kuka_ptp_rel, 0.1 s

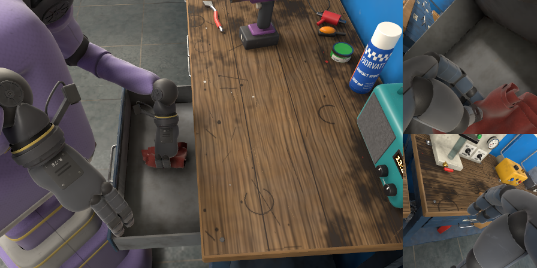R joints 103 -1 -87 105 -117 100 -77, 406 80 1109, 0 0 -100, 100 0 0, 83, tips 17 -11 104, 26 92 107, 7 92 107. L joints -28 14 21 117 56 -69 -63, 253 323 760, 3 -2 -100, -71 71 -3, 0, tips 16 -32 105, 26 -45 106, 7 -45 106. Torso joints 381. Camera 667 19 1585, -39 44 -81, 75 66 -1

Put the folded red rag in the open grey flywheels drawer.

L: PTP_REL {A1 0.91, A2 -0.59, A3 -0.64, A4 -0.78, A5 1.14, A6 0.98, A7 -0.96}
